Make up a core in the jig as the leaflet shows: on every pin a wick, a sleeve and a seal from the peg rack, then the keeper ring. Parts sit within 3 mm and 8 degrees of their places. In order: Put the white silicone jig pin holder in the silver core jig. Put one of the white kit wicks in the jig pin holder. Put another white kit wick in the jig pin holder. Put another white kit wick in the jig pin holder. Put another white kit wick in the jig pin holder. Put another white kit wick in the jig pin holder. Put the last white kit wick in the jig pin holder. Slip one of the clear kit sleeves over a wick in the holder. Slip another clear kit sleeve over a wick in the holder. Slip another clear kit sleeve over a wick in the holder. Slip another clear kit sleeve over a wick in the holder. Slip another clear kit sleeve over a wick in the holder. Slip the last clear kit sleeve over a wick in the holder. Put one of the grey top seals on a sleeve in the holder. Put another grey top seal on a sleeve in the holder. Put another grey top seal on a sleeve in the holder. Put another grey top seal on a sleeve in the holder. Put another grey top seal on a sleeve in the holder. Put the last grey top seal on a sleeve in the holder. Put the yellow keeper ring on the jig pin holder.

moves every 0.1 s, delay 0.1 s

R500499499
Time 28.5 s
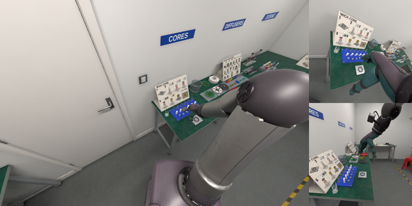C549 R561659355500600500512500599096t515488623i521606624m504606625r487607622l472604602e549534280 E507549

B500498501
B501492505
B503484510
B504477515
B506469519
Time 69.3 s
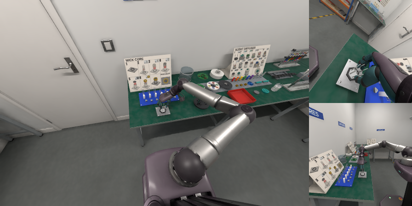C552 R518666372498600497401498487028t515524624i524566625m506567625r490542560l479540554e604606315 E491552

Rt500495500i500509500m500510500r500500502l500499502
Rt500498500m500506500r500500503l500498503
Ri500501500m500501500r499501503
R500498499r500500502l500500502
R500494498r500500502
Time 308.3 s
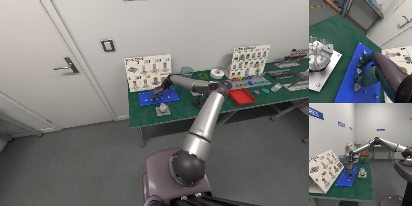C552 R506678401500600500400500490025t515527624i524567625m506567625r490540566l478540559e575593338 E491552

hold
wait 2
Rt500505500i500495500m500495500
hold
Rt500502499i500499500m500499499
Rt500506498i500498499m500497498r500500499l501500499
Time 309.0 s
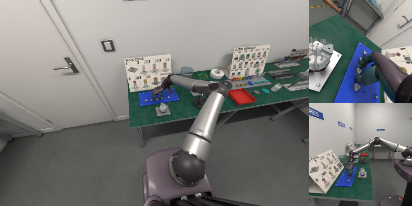C552 R506678401500600500400500490018t515530625i524563625m506563625r490540566l478540559e575593338 E491552

Rt500501500i500499500m500499500r500499500l501499500
Rt500502500m500499500
Rt500503500i499498500m500498500r500500498l500500498
Rt500505499i499497499m500497499r500500497
Rr500500497
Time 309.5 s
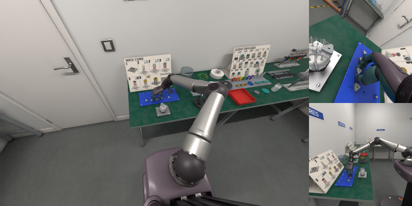C552 R506678401500600500400500490016t515532624i523563625m506562625r490540564l479539557e575593338 E491552

Rr500500497l500501498
Rr500501498
Rt501505499i500498500r500501498l500501498
hold
R500497499
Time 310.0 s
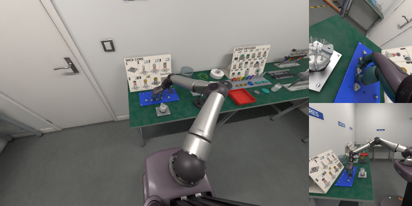C552 R506678401500600500400500490015t515532624i524563626m506562625r490541561l478541555e575593338 E491552

R500494499t500503499r500501499
R500488498500499500500r500501500l501499501
R501480495t500502500i500498500m500499500r500500501
R502472491500498500500i500499500r500500502l501499502
R503466485500497500500t500502500
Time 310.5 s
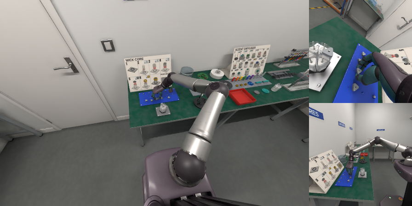C552 R506673400500600500401500489016t515531625i524562626m506562625r490541561l479540556e575589336 E491552

R505462479500496500500r500500502
R506459472499496499500l500500501
R507461469499496499500t500501499l500500501e514473477
R507466468499496499500r500500501l500500501
R509475467499496500500
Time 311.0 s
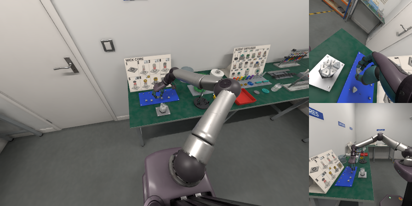C552 R508658390501600499401501484016t515531624i524562626m506562625r490541563l479539558e580578328 E491552

R509483467499496500500l500500501
R510490465499496500500
R510495464t500502500
R509498466499497500500t500503500
R508500470l500500499
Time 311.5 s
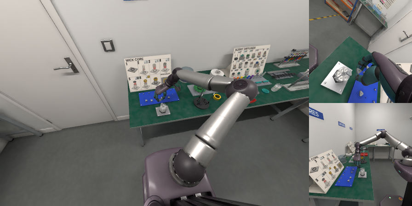C552 R512654377501600499402501479016t515531625i524562626m506561625r490541564l479539558e586572319 E491552

R507502477
R505504486t500502499
R503505493
R502505497
R501504498l501500501
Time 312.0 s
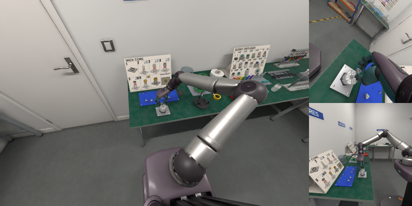C552 R514655372501600498402501478016t515531624i524562626m506561625r490541564l478539557e588571316 E491552

Rt500501500
hold
R500501499
hold
R500500499r500499501
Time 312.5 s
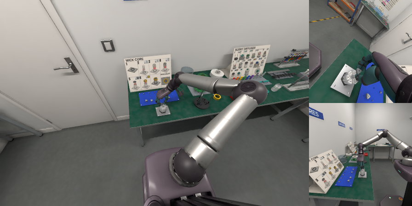C552 R514656371501600498402501478017t515530625i524562626m506561625r490541564l479539558e588572316 E491552

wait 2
R500500499499500500500
R500501500498500501500
R500502500
R500503500498500501500
hold
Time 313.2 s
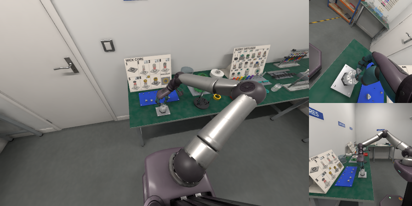C552 R514657372500600496402500478017t515530625i524562626m506561625r490540565l479539558e588573317 E491552

R500502499
hold
hold
hold
hold
hold
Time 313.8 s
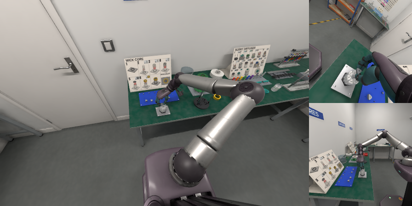C552 R514657371500600495402499478017t515530625i524562626m506561625r490540565l479539558e588573317 E491552

R499499499
hold
R498499500
R498499500
hold
R499499499
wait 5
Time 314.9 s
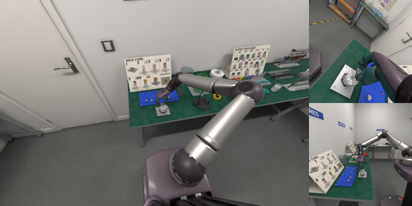C552 R513657372500600495402499478017t515530625i524562626m506561625r490540565l479539558e588573318 E491552

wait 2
R499500499
R499501499
R499502499
R500502499
R500502499500499501500
R500503500499499502500
R501503500498499502500
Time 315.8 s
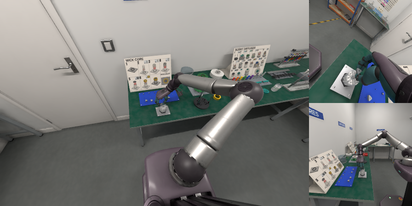C552 R513658372499600495403498478017t515530625i524562626m506561625r490540565l479539558e588574318 E491552

R501503500497499502500
R500502500497499502500
R500501500
hold
R500500499500499500500
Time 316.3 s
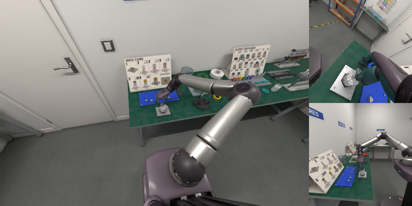C552 R513659372497600492403495477017t515530625i524562626m506561625r490540565l479539558e589577320 E491552

hold
Rm501500500
hold
hold
R500500499m499500500
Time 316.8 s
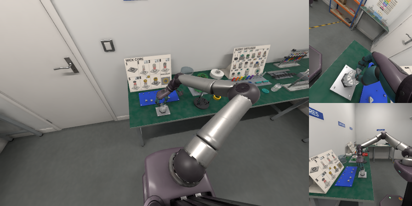C552 R513659372497600492403495476017t515530625i524562626m507562625r490540565l479539558e588577320 E491552

R500501499
R500502499
R500503499
hold
hold
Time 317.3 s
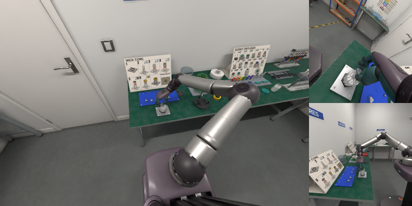C552 R513660372497600492403495476017t515530625i524562626m506562626r490540565l479539558e588577320 E491552

hold
hold
Rt500501500
Rt499500500i500499500
Rt500498500i500502500m500502500
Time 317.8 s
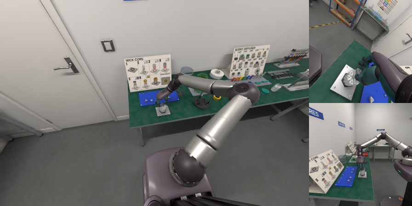C552 R513660372497600492403495476017t516530625i524562626m506562625r490540565l479539558e588577320 E491552

Rt500497500i500503500m500504500
Ri500503500m500503500
hold
R500499499
R500497499
R500495499
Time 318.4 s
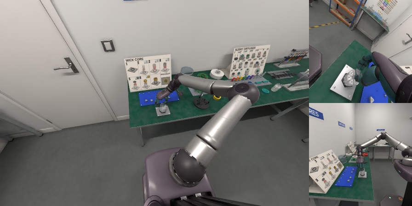C552 R513660372497600492403495476023t516527625i524566626m506565625r490540565l479539558e588577320 E491552

R500493499i500501500m500501500
R500492499t499501500l500500501
R500492499i500500499r500500501
R500493499
R500495499i500499500m500499500
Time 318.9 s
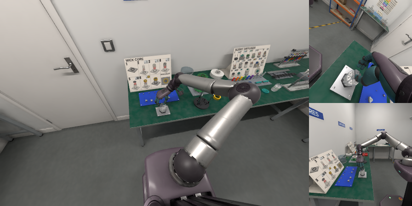C552 R513658372497600492403495476023t515528625i524566625m506566626r490540566l479539559e588576319 E491552

hold
hold
hold
hold
R493498504500501500500t500499500i500502500m500502500
R485496510501502500500
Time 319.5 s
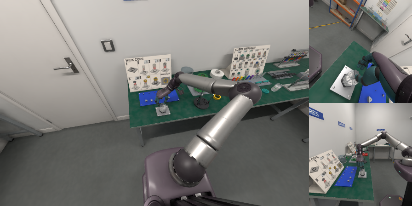C552 R513657372497600492403495476022t515528625i524565626m506565625r490540566l479539559e588576319 E491552

R477495517501505499500i500501500
R472495523502507499500
R468496526502509499500
R466499528503509499500
R463507529503510499500
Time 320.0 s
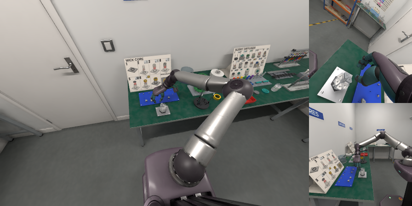C552 R504655380498600494401497484025t515527625i524567626m506567626r490540566l479539559e580575326 E491552

R461515531503510499500
R460523532503510499500
R461528532503510498500
R466531527503510498500
R472532521504509498500
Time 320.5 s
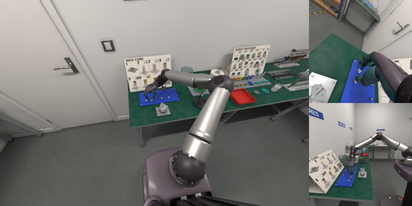C552 R489663393499600497400499497025t515527625i524567626m506567626r490540566l479539559e568580336 E491552

R481531513503507499500
R488530508502505500500
R494525504
R498520502
R500514500
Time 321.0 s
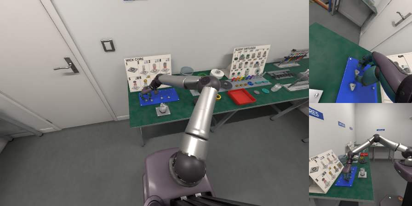C552 R482675398500600499400500505025t515527625i524567626m506567626r490540566l479539559e563586341 E491552

R500509499
R500504499501500500500
hold
R500500500
hold
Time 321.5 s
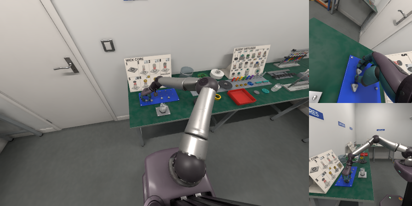C552 R482678398500600500400500505025t515527625i524567626m506567626r490540566l479539559e563587342 E491552

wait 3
Rt500504499i500498499m500499499
R501499499t500507498i500497499m500497499r500501498l500500498
Rt500502500i500499500m500499500r499500500l500499500
Rt500503499i500498500m500498500r500500499l500500499
Rr500500497l500501498
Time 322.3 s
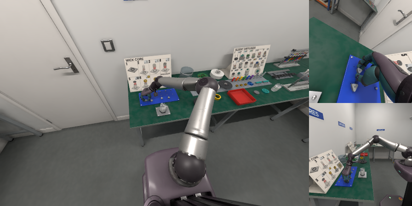C552 R482678398500600500400500505019t515531624i524565625m506565625r490540565l479539559e563587342 E491552

Rt500503499r500500497l501500497
Rr500500497l500500498
Rr500501498l500501498
Rt500501500
hold
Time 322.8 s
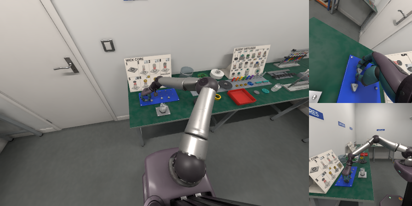C552 R482678398500600500400500505016t515533623i524563625m506565625r490541561l478540555e563587342 E491552

hold
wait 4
R501496500e501502500
R501492500e502500499
R501488499500497500500
R502484498500494500500
